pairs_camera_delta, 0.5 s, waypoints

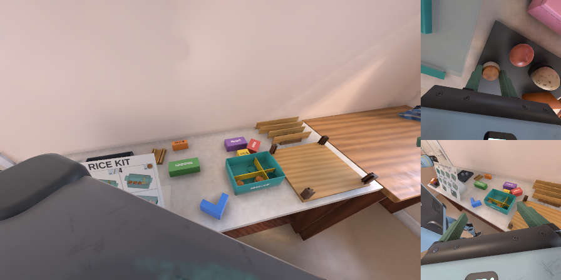R 410 37 253, -70 2 72, 59 -55 59, 110. L -792 249 541, -8 75 65, 41 62 -67, 38. Base. Camera 1444, 0 -73 -68

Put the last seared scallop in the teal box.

R: position x=+0 y=+0 z=+0 | L: position x=+0 y=-59 z=-55 rotation rx=+0.3 ry=+0.0 rz=+0.0 grip=-3 | base forward=+0 left=-1 turn_left=+0.0
